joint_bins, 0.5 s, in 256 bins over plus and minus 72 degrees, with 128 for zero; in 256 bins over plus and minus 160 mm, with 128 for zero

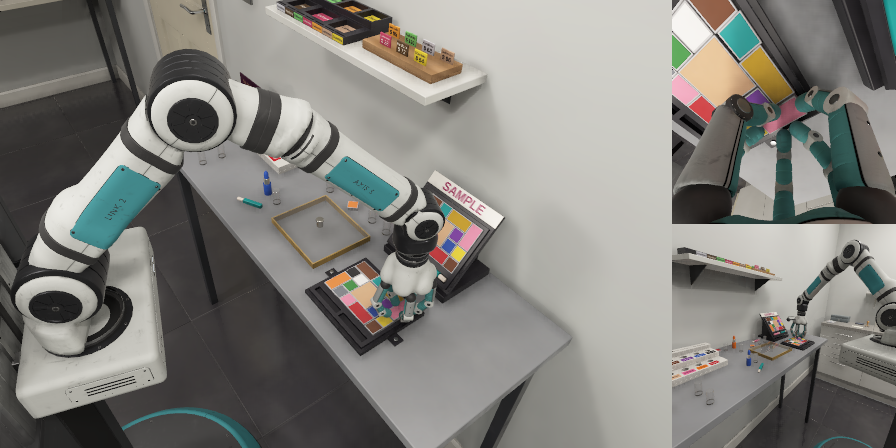R joints 7 36 97 1 48 65, 619 -62 36, -1 2 -100, 30 -95 -2, 17, tips 0 -19 145, 31 -9 146, 8 12 145, -9 13 144, -30 -10 145. Torso joints 662. Base. Camera 278 -606 826, 25 70 -67, 94 -34 0

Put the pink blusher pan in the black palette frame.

128 128 128 128 128 128 91 128 115 129 133 126 129 138 142 130 118 141 129 124 126 129 128 128 128 128
